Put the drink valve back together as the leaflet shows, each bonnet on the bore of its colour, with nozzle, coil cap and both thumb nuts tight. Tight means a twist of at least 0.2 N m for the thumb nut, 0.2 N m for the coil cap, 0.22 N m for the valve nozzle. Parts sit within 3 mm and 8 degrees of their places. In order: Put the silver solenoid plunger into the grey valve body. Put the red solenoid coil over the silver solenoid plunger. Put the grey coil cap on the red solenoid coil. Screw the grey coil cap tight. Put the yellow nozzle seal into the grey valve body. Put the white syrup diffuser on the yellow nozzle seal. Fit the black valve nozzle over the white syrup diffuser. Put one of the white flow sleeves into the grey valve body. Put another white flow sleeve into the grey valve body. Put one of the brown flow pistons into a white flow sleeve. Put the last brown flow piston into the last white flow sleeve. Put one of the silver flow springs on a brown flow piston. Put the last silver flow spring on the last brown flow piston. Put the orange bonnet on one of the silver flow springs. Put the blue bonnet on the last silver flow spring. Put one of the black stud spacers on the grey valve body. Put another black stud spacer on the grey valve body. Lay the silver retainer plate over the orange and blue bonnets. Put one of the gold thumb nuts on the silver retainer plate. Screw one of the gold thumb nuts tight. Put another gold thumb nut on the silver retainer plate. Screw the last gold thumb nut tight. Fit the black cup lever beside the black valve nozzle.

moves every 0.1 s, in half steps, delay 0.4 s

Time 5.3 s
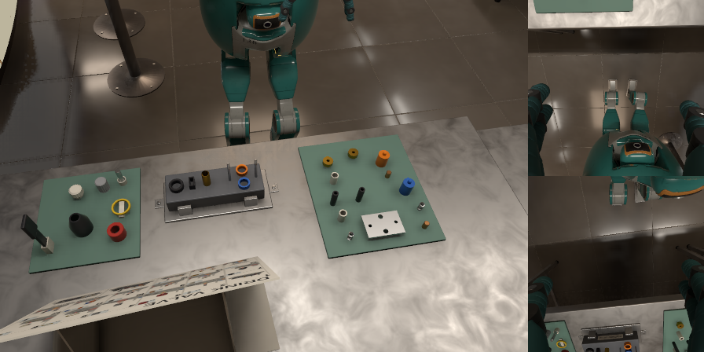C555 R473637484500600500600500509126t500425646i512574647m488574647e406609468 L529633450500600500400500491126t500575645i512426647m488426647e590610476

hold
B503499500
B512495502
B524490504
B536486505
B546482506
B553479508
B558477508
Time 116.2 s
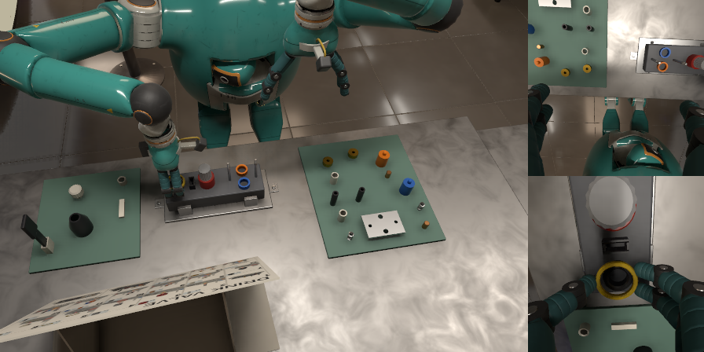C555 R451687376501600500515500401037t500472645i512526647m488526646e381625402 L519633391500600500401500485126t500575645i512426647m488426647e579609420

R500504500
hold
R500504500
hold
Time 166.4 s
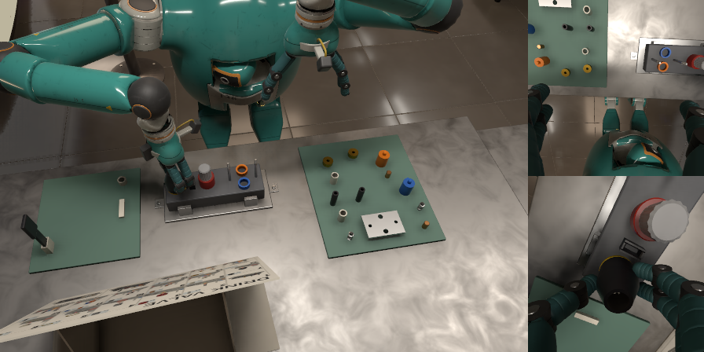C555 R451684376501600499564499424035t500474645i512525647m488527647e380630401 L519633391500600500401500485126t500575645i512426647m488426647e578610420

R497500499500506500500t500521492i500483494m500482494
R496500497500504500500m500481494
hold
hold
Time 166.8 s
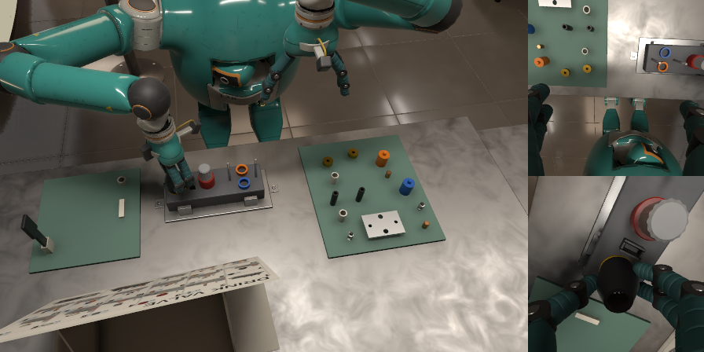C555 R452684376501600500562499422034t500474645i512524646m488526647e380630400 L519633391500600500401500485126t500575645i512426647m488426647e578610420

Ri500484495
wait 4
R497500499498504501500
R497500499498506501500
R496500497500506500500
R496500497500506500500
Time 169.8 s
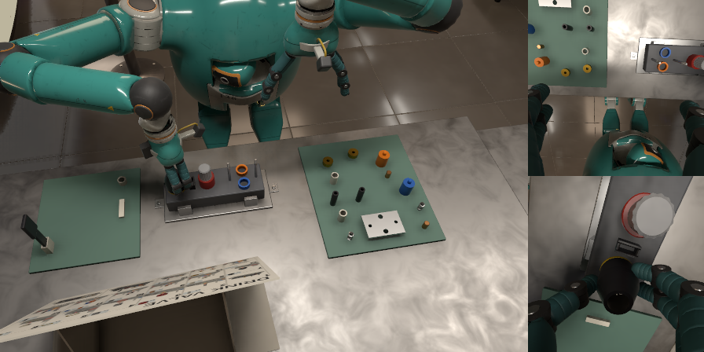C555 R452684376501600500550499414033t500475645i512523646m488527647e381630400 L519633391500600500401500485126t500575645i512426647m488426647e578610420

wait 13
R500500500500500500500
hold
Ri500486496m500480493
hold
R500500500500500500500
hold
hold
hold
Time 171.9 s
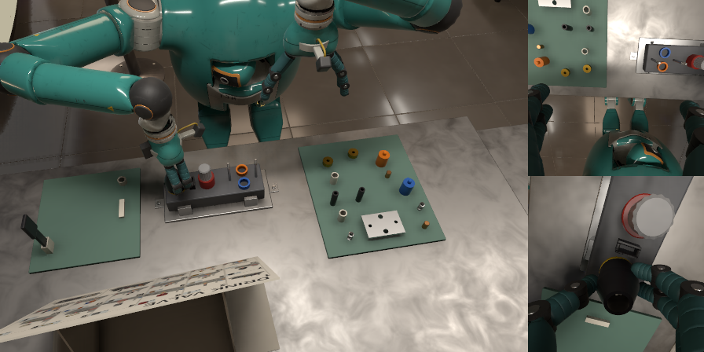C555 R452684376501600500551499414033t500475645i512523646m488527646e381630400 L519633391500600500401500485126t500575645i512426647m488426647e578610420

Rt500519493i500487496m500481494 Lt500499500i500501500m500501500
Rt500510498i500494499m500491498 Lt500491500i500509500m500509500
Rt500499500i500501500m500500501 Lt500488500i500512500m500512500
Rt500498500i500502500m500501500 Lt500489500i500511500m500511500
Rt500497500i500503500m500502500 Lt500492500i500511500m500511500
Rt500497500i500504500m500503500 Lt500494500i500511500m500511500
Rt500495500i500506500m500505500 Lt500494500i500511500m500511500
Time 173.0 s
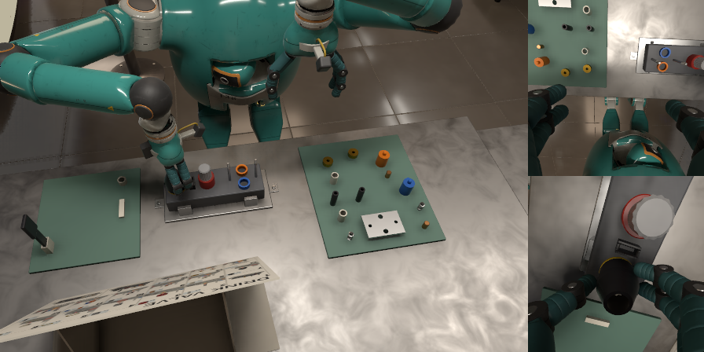C555 R452684376501600500551499414041t500470646i512527646m488530647e381630400 L519633391500600500401500485095t500559646i512446647m488446647e578610420

Lt500491500i500512500m500512500
Lt500491500i500512500m500512500
Lt500491500i500512500m500512500
Lt500489500i500506500m500506500
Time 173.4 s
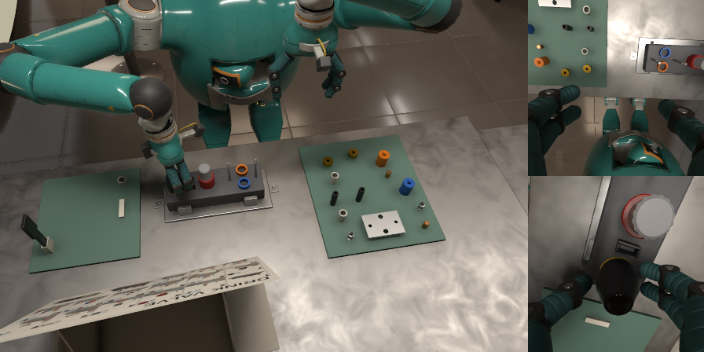C555 R452684376501600500551499414048t500467646i512532646m488532647e381630400 L519633391500600500401500485074t500550646i512459647m488459647e578610420

Lt500488500i500506500m500506500
Lt500487500
Lt500496499i500505499m500505499
Lt500488496i500511497m500511497
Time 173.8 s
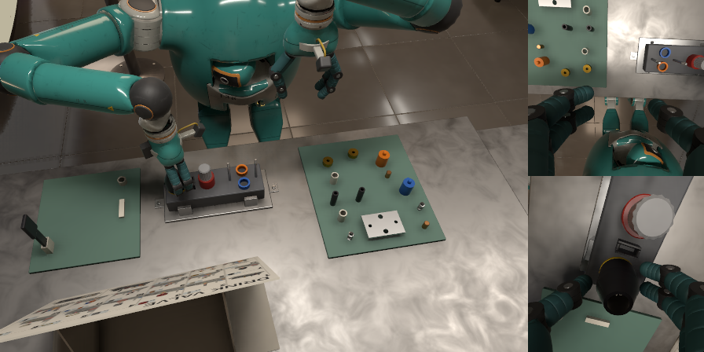C555 R452684376501600500551499414048t500467646i512532646m488532647e381630400 L519633391500600500401500485049t500539646i512473647m488473647e578610420

Lt500495499i500503499m500503499
Lt500489497i500506498m500506498
Lt500502501i500495501m500495501
hold
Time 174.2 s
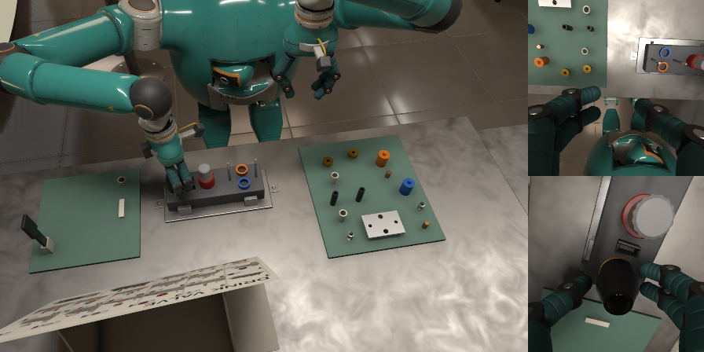C555 R452684376501600500551499414048t500467646i512532646m488532647e381630400 L519633391500600500401500485032t500527646i512478646m488478646e578610420

R497496499500502500500 Lt500505502
R495492498 Li500497501m500497501
R495482498500502500500
R497472499500502500500
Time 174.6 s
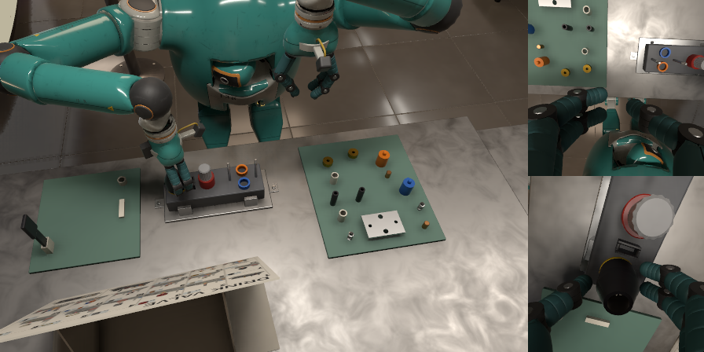C555 R452684376501600500551499414048t500467646i512532646m488532647e381630400 L519633391500600500401500485022t500520644i512482645m488482645e578610420

R500462500
R500454500
R497456499500496500500
R493466499500488500500
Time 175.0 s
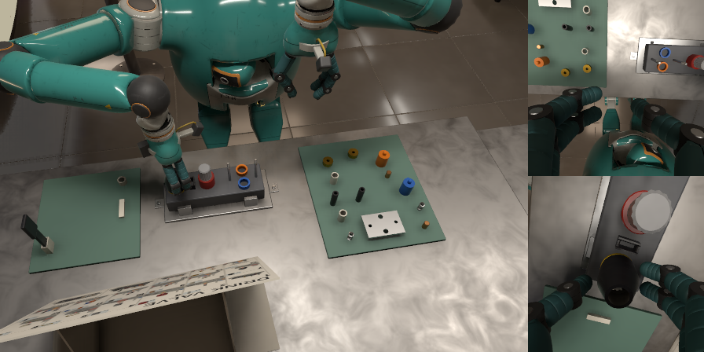C555 R451681376501600499550499413048t500467646i512532646m488532647e380629401 L519633391500600500401500485029t500524645i512478647m488478647e578610420

R491476500500478500500 L500502500500498500500
R490484498500468500500 L502504499500496500500e505494506
R490490498500464500500 L506510499500490500500e512488514
R490492498500462500500 L511516499500482500500e516486519
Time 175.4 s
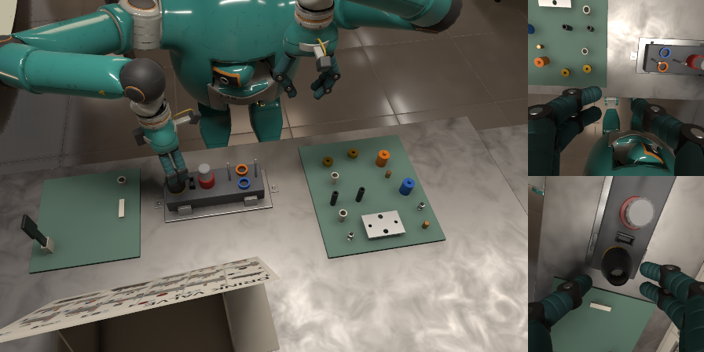C555 R451672376501600499552499414048t500467646i512532646m488532647e381626401 L519633391500600500401500485029t500524645i512478647m488478647e578610420

R488492499500462500500 L514524497500474500500e520488522
R488492499500464500500 L516528497500468500500e520486523
R488494499500464500500 L518532496500464500500e521488525
R488492499498462501500 L519532497500464500500e521494521
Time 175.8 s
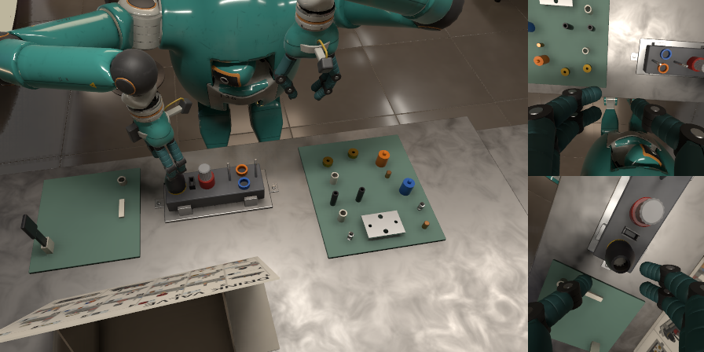C555 R449669375501600500568499426048t500467646i512532646m488532647e380625402 L520634391500600500402500481029t500524645i512478647m488478647e580608422

R488492499500462500500 L519534497500464500500e520504514
R490492498500462500500 L519532497500464500500e519506511
R487494497501462502500 L518534496500464500500
R487492497500464500500 L518532496500464500500
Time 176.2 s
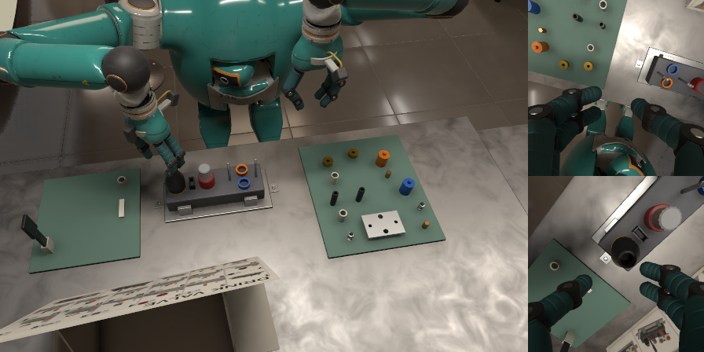C555 R446667375502600500587499451048t500467646i512532646m488532647e378626404 L524641390500600500410500456029t500524645i512478647m488478647e585606427

R488494499500464500500 L521534497500464500500
R488492499500462500500e495496507 L519534497500464500500
R488492499500462500500 L519534497500464500500
R488492499498464501500 L518534496500464500500
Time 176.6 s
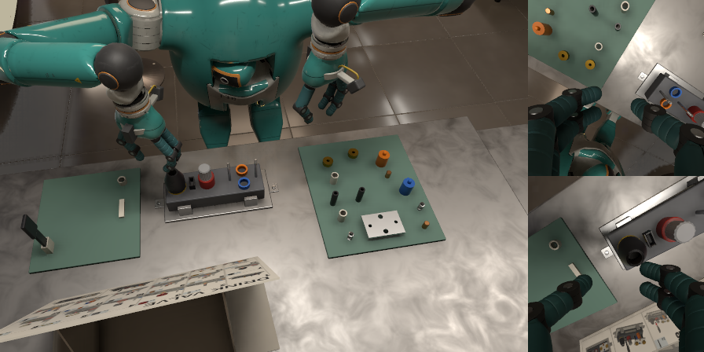C555 R443665375501600500598499478048t500467646i512532646m488532647e377627404 L527649389500600500425500433029t500524645i512478647m488478647e589607429

R488492499498464501500 L520532495498464501500e516502510
R488494499500462500500 L521534497500464500500
R490492498500462500500 L520532499500464500500
R487496497500464500500 L519536497500464500500
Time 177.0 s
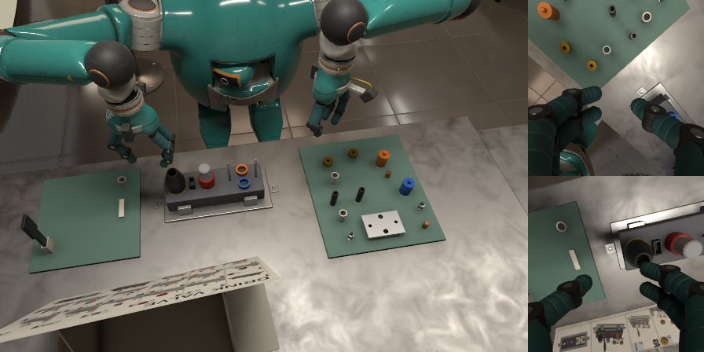C555 R441664375502600500600498503048t500467646i512532646m488532647e376626405 L531655389500600500443500418029t500524645i512478647m488478647e592610430

R487492497500464500500 L518532496500464500500
R488492499500462500500 L519532497500464500500
R488492499500462500500 L521532497500464500500
R488492499500462500500 L518532496500464500500
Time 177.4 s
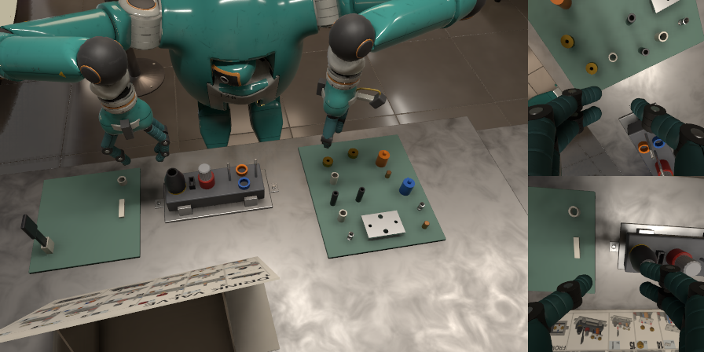C555 R439662374501600500594499534048t500467646i512532646m488532647e374626407 L536663388500600500471500404029t500524645i512478647m488478647e596612433

R488492499500462500500 L516538497500466500500
R487492497500464500500 L513540496500474500500
R487494497498464501500 L510546497500484500500
R488494499498462501500 L504554500
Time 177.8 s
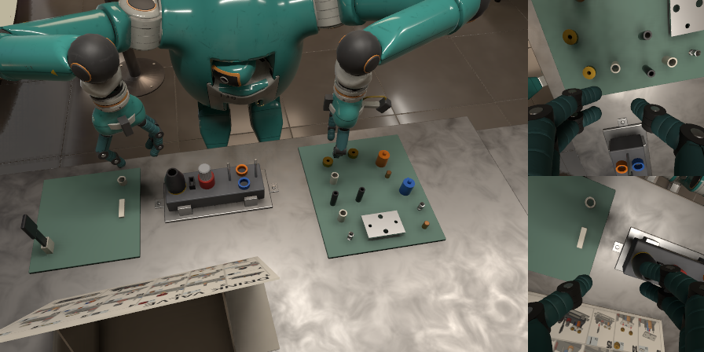C555 R436660374501600500583499556048t500467646i512532646m488532647e373627407 L539669387500600500495500400029t500524645i512478647m488478647e598614434

R488494499500462500500 L503550501
R488492499500464500500 L500540500
R488492499500464500500e497492508 L500528500
R490494498500462500500e496486511 L500518500
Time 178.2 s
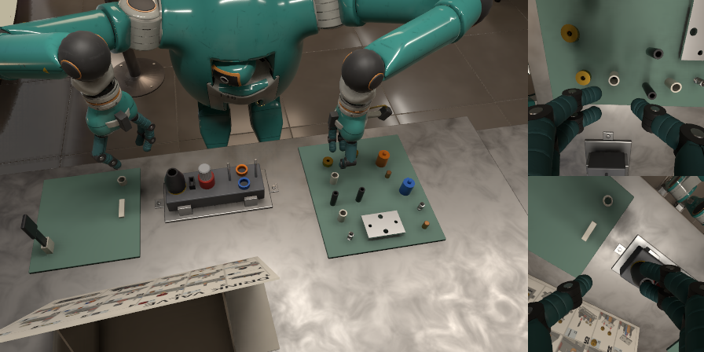C555 R433659374501600500561499579048t500467646i512532646m488532647e372627408 L543680387500600500515500401029t500524645i512478647m488478647e600618434

R490492498500462500500e497490508 L500508500
R488490499498464501500
R487494500498464501500
R488492499500462500500 L500500500
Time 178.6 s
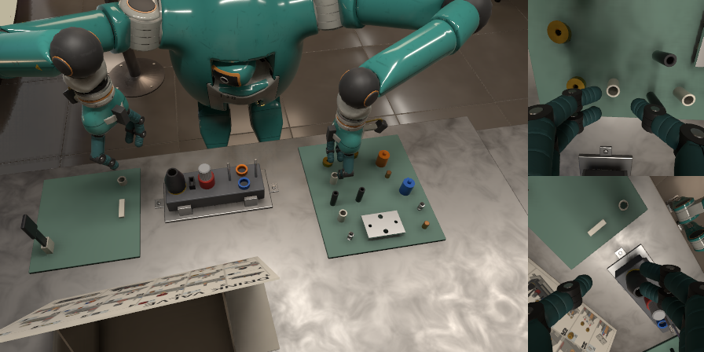C555 R431657373501600501537499593048t500467646i512532646m488532647e371626410 L543688387500600500515500401029t500524645i512478647m488478647e601622433

R490494498500464500500
R491496500500468500500
R491496500500476500500
R496496500500486500500
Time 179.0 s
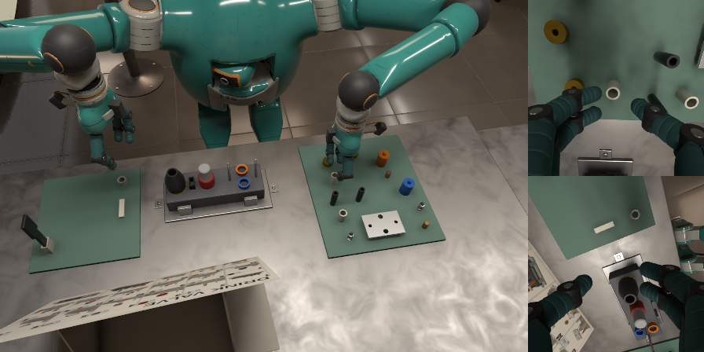C555 R428655373501600500509500600048t500467646i512532646m488532647e370626411 L543689387500600500515500401029t500524645i512478647m488478647e601622433

R497498499500494500500
hold
hold
hold
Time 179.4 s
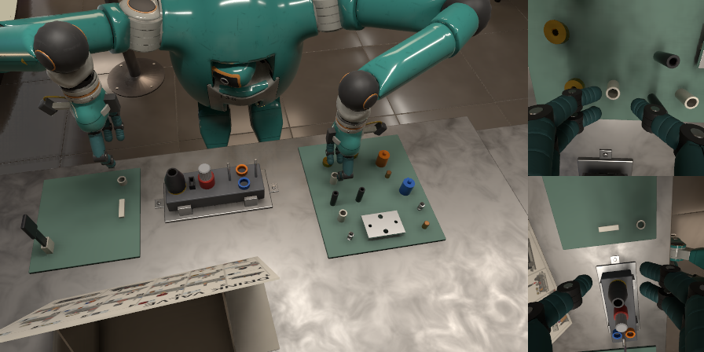C555 R426654373501600500488500599048t500467646i512532646m488532647e370626411 L543689387500600500515500401029t500524645i512478647m488478647e601622433

E510500
E535500
E568500
E599500
E618500
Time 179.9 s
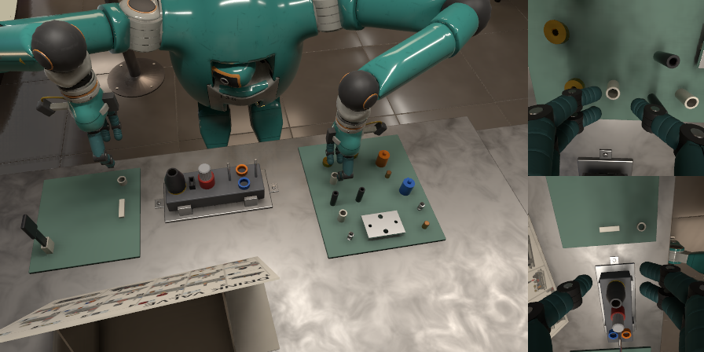C555 R426654373501600501486500599048t500467646i512532646m488532647e370626411 L543689387500600500515500401029t500524645i512478647m488478647e601622433

E620500
E603500
E571500
hold
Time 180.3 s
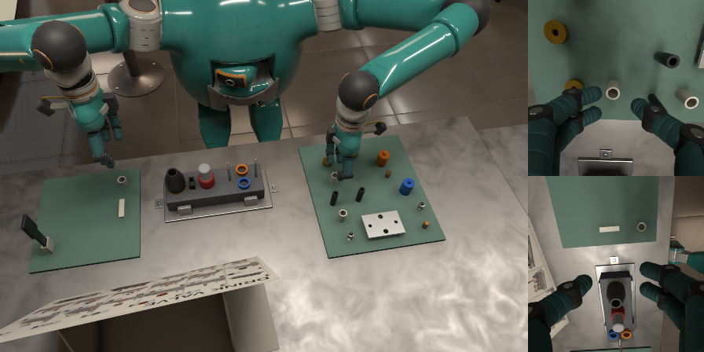C555 R426654373501600501486500599048t500467646i512532646m488532647e370626411 L543689387500600500515500401029t500524645i512478647m488478647e601622433

hold
hold
hold
hold
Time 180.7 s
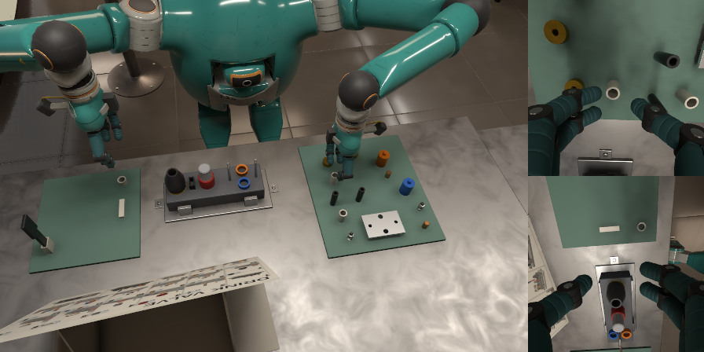C555 R426654373501600500486500599048t500467646i512532646m488532647e370626411 L543689387500600500515500401029t500524645i512478647m488478647e601622433

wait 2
L500502500
L500504500
L500506500
L500508500
L500510500
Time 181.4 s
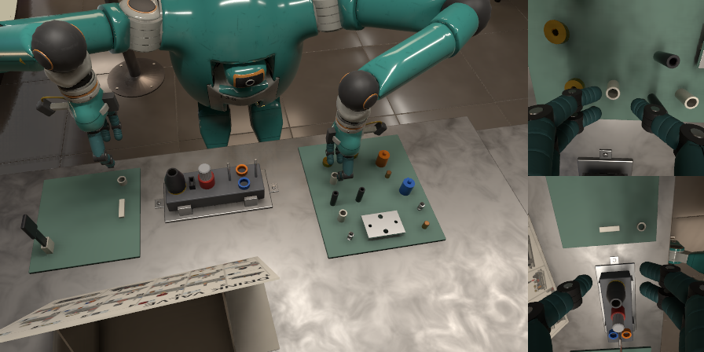C555 R426654373501600501486500599048t500467646i512532646m488532647e370626411 L543689387500600500515500401029t500524645i512478647m488478647e601622433

L500510500500498500500
L500510500
L500510500e498496499
L500510500
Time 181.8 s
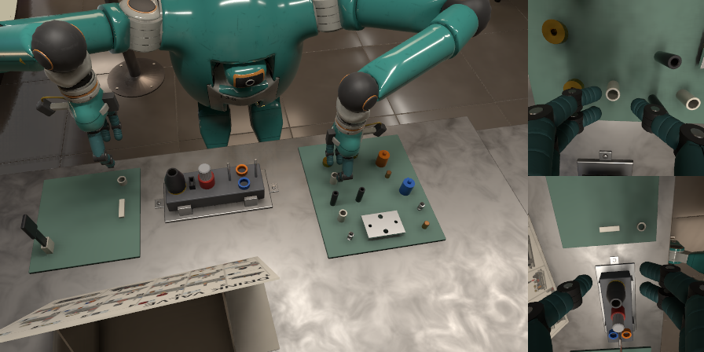C555 R426654373501600500486500599048t500467646i512532646m488532647e370626411 L543690387500600500515500401029t500524645i512478647m488478647e601623432

L498510499
L499512502
L500510500
L500508500
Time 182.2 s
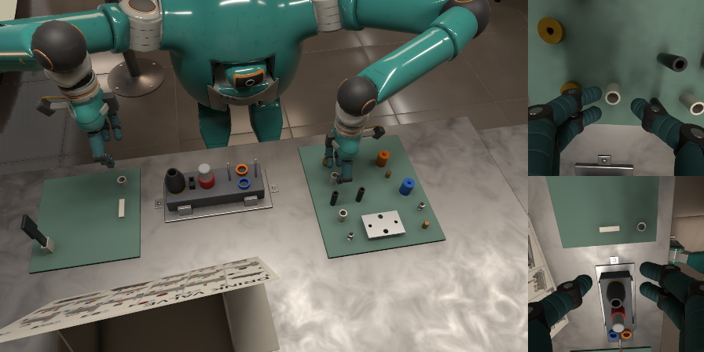C555 R426654373501600500486500599048t500467646i512532646m488532647e370626412 L543692387500600500516500401029t500524645i512478647m488478647e601622432

L500510500
L500510500
L500510500
L500508500
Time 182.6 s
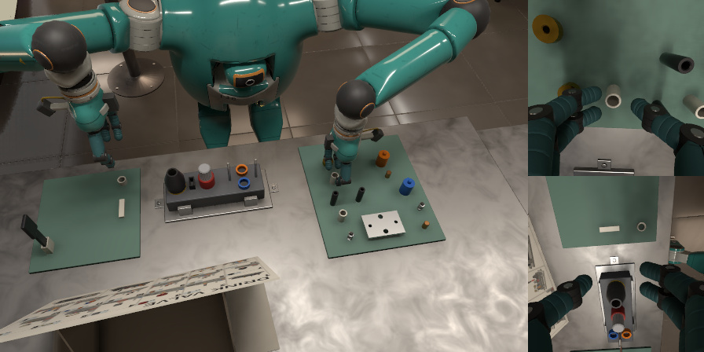C555 R426654373501600501486500599048t500467646i512532646m488532647e370626412 L542695387500600500516500401029t500524645i512478647m488478647e601623432

L500508500
hold
hold
Li500501500m500501500
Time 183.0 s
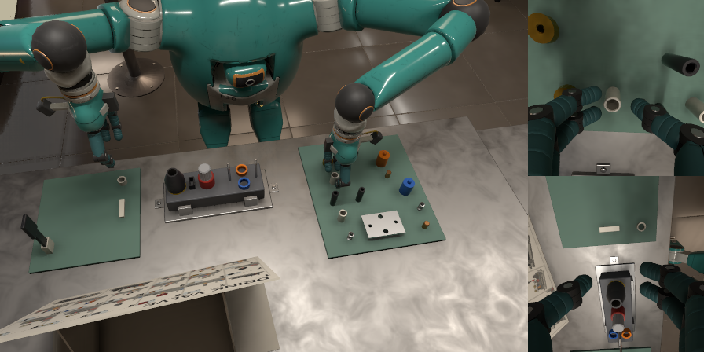C555 R426654373501600501486500599048t500467646i512532646m488532647e370626412 L543697387500600500516500401029t500524645i512478647m488478647e601624431

Lt500495500i500505500m500505500
hold
Lt500495500i500505500m500505500
Lt500495500i500505500m500505500
Lt500495500i500505500m500505500
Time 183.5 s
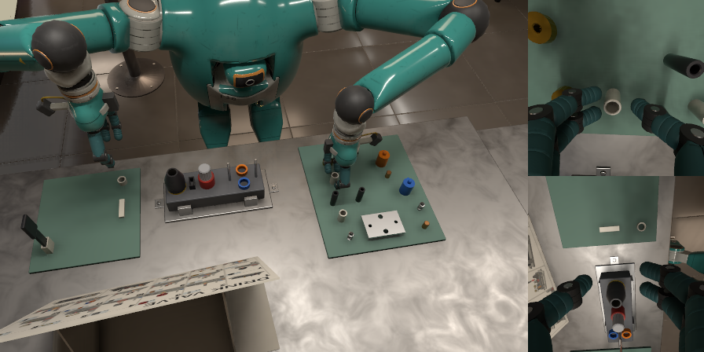C555 R426654373501600500486500599048t500467646i512532646m488532647e370626412 L542698387500600500516500401029t500524645i512478647m488478647e601625431

Lt500495500i500505500m500505500
Lt500495500i500505500m500505500
Lt500501500i500505500m500503500
Lt500498499i500502499m500502499
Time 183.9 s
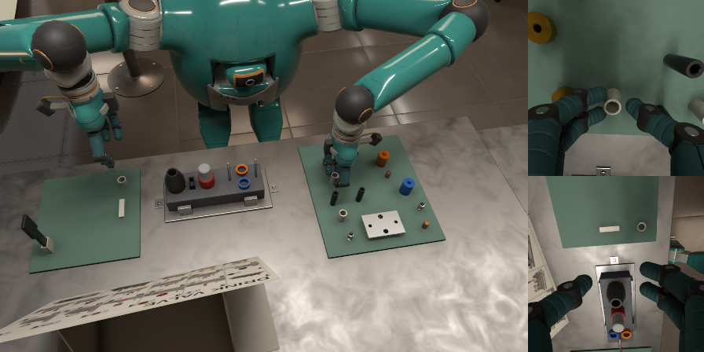C555 R426654373501600500486500599048t500467646i512532646m488532647e370626412 L542697387500600500516500401016t500517645i512484647m488484647e601625431

Lt500494497i500503498m500504498
hold
Lt500493498i500503499
Lm500504498
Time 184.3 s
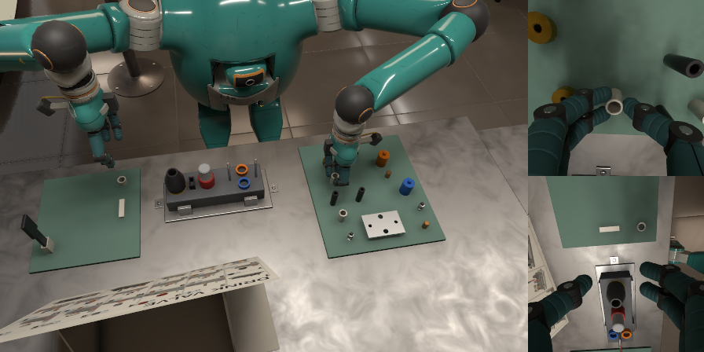C555 R426654373501600500486500599048t500467646i512532646m488532647e370626412 L542697387500600500516500401011t500516646i512488647m488488647e601624431

L498498499i500504498m500505498
L498492501t500495498i500505498
L499482502
L502470501
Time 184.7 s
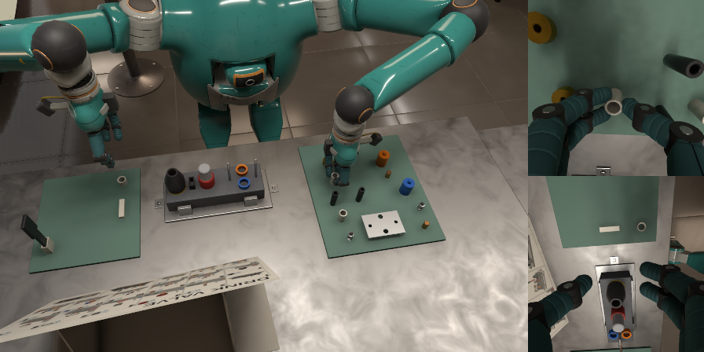C555 R426654373501600501486500599048t500467646i512532646m488532647e370626412 L543697387500600500516500401009t500513645i512488647m488487647e601624431

L498458499
L494448500
L481448501
L465456500
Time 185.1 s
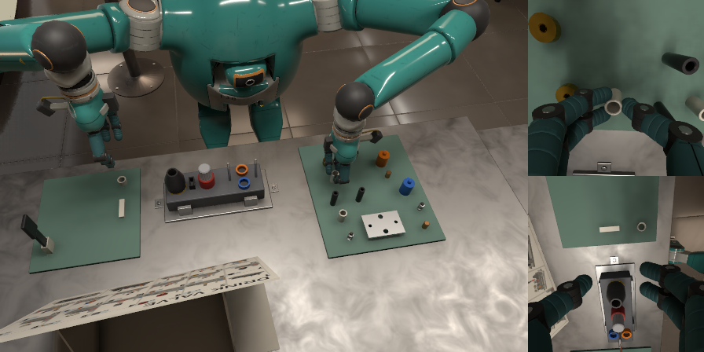C555 R426654373501600501486500599048t500467646i512532646m488532647e370626412 L542694387500600500516500401009t500513645i512488646m488487647e601623432

L452464498
L447468497e464476475
L447472497e461476476
L446472498
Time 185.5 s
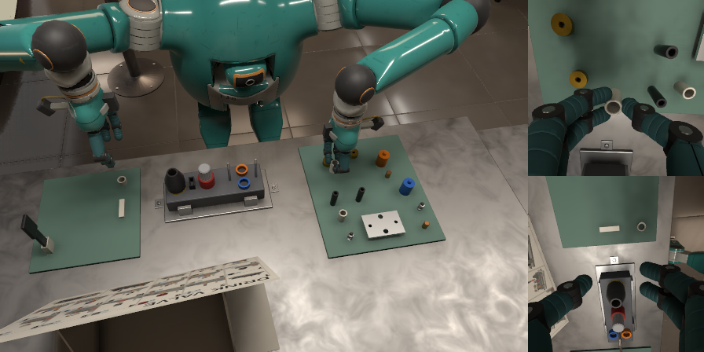C555 R426654373501600500486500599048t500467646i512532646m488532647e370626412 L540684387500600500516500401009t500513645i512488646m488487647e600620432

L448474499
L446472498
L446474498
L446472500
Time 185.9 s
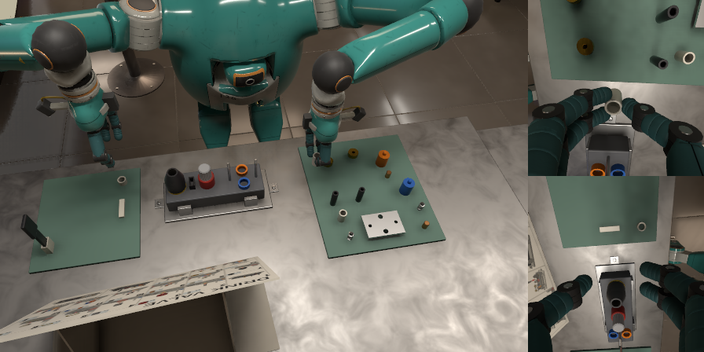C555 R426654373501600501486500599048t500467646i512532646m488532647e369626412 L528678386500600500516500401009t500513645i512488646m488487647e592615427

L446472498
L446476498
L444482498
L442490497
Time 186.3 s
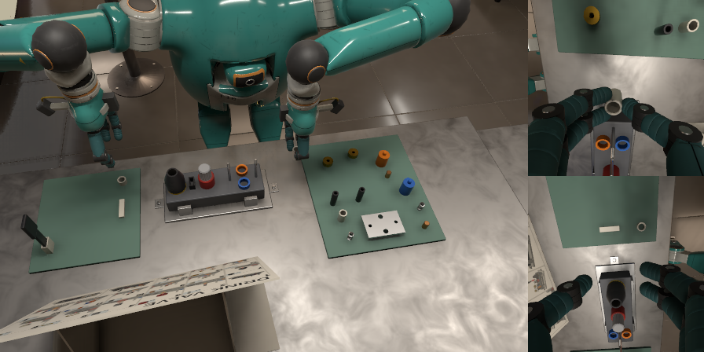C555 R426654373501600500486500599048t500467646i512532646m488532647e370626412 L516671386500600500516500401009t500513645i512488646m488487647e584612422

L440496499e446488484
L438498498
L442506499
L446514500499502502500
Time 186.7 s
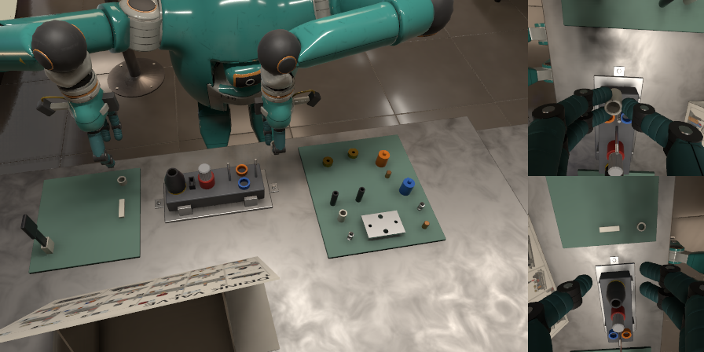C555 R426654373501600501486500599048t500467646i512532646m488532647e370626412 L504667386500600500516500401009t500513645i512488646m488487647e574609418

L461530499
L482548499
L496554499
L500544500
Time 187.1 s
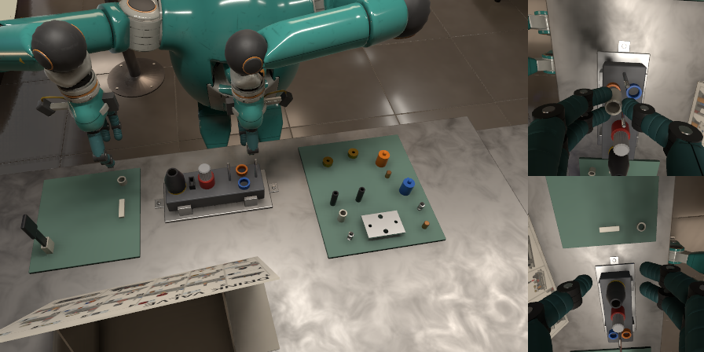C555 R426654373501600501486500599048t500467646i512532646m488532647e370626412 L490668386500600500515500401009t500513645i512488646m488487647e560608413

L500530500
L500520500
L500510500
L500504500
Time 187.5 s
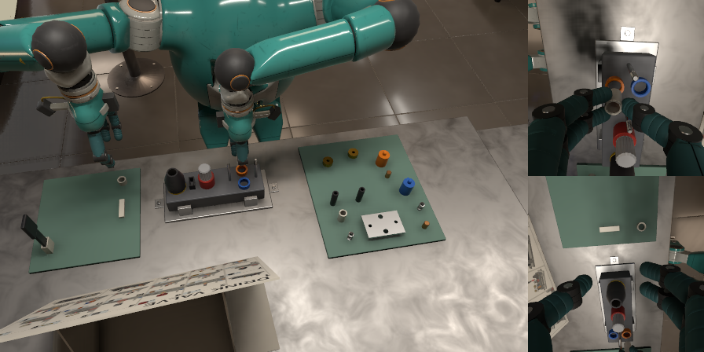C555 R426654373501600501486500599048t500467646i512532646m488532647e370626412 L488678385500600500515500401009t500513645i512488646m488487647e558613410

hold
hold
hold
hold
